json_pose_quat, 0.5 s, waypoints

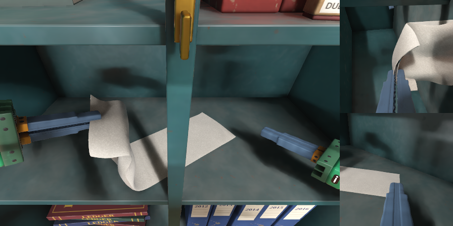R 414 -219 80, 79 59 -17, 60 -80 1, 0. L 366 134 158, 58 -77 -27, -17 21 -96, 3. Head 0 38. Camera 138 0 350, 79 0 -61, 0 -100 0
{"right": {"position": [0.414, -0.219, 0.080], "rotation": [0.200, -0.723, -0.247, -0.613], "gripper": 0.000}, "left": {"position": [0.366, 0.134, 0.158], "rotation": [0.189, -0.255, 0.755, -0.574], "gripper": 0.003}, "head": [0.001, 0.658]}

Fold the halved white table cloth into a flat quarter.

{"right": {"position": [0.414, -0.220, 0.080], "rotation": [0.201, -0.723, -0.247, -0.613]}, "left": {"position": [0.410, 0.076, 0.139], "rotation": [0.154, -0.217, 0.793, -0.548], "gripper": 0.000}}
